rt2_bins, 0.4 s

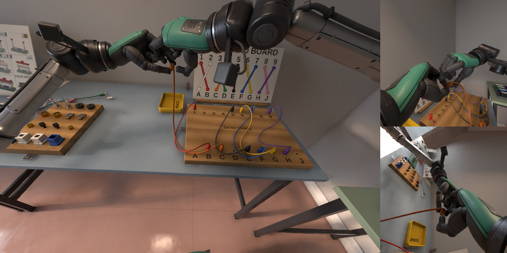R 560 -42 1049, 61 17 -77, 31 85 43, 13, tips 17 27 107, 17 67 108, 7 44 74, -10 40 66, -21 39 60. L 561 -36 1052, -30 -83 -47, -50 56 -66, 1, tips 15 -35 124, 16 -57 125, 7 -45 63, -10 -43 56, -22 -42 51. Base. Camera 214 -18 1164, 71 -18 -69, -19 -98 6

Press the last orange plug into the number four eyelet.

0 129 128 127 133 128 125 220 128 128 128 128 128 128 128 128 128 128 128 128 128 128 128 128 128 128 128 128 128 255 128 128 128 128 128 128 128 128 128 128 128 128 128 128 128 128 128 128
